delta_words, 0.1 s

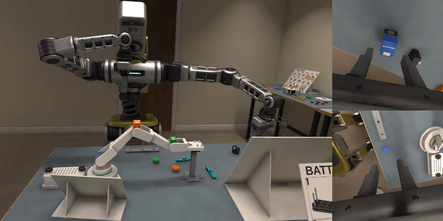R -175 195 969, 0 100 0, 8 0 -100, 35. L 460 429 1014, -13 96 23, -88 0 -48, 54. Base. Camera 513, 1 28 96, 100 -4 0

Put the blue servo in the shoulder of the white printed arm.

R right 0 L left 1 down 13 away 1 cw 1 B500500500
